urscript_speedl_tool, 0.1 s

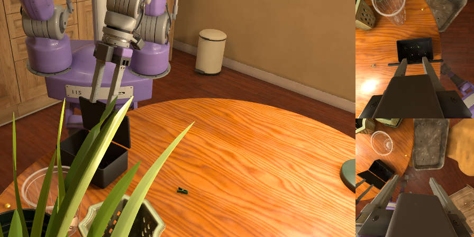R -395 241 553, 0 100 0, -99 0 -13, 80. L -147 422 725, -19 93 -31, -85 0 52, 40. Camera 600, 5 53 85, 100 -9 0

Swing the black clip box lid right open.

speedl(in_tool([0.000, 0.000, 0.000, 0.00, 0.00, 0.00]), a=5) # right
rq_move(0) # right
speedl(in_tool([-0.069, 0.004, -0.026, -0.03, 0.68, -0.02]), a=5) # left
rq_move(131) # left
